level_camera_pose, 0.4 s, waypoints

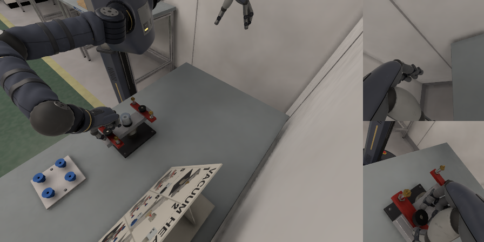R -236 469 320, 0 100 0, 34 0 94, 20, tips 13 23 124, 18 70 125, 6 45 69, -10 42 62, -21 40 56. L 209 274 717, 0 100 0, -97 0 23, 96, tips 15 12 123, 21 -106 124, 4 -106 125, -13 -107 122, -28 -104 102. Base. Camera 587, 2 78 62, 100 -3 0
R441617330500600500534500594020t500500500i500500500m500500500r500500500l500500500 L552569429500600500403500523096t500500500i500500500m500500500r500500500l500500500 B500500500

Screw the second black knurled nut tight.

R441617330500600500534500594003t488512499i512488499
